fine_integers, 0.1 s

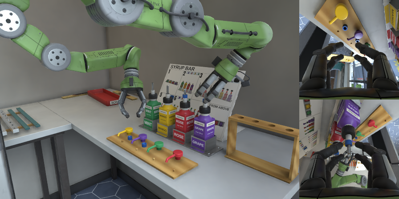R 557 -110 1006, -41 47 -78, -76 -65 0, 28, tips 18 -22 147, 18 22 147, -18 23 147, -18 -22 147. L 378 92 918, -25 -43 -87, 86 -50 0, 28, tips 19 22 146, 18 -22 147, -18 -22 147, -18 22 146. Base. Camera -41 -700 1220, 51 82 -27, 84 -54 -3
55714,-11019,100564,-24818,11375,8730,2848,1811,-2229,14667,1842,2218,14653,-1842,2261,14682,-1842,-2225,14653,37819,9243,91820,24338,14003,-6480,2785,1867,2217,14649,1842,-2169,14689,-1842,-2207,14673,-1842,2220,14638,0,0,0

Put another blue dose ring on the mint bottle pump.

55708,-11022,100555,-24819,11376,8734,2872,1811,-2229,14705,1842,2235,14693,-1842,2188,14690,-1842,-2210,14649,35832,8910,88515,23777,13822,-7264,2778,1868,2214,14647,1842,-2199,14688,-1842,-2235,14681,-1842,2244,14646,15,12,3
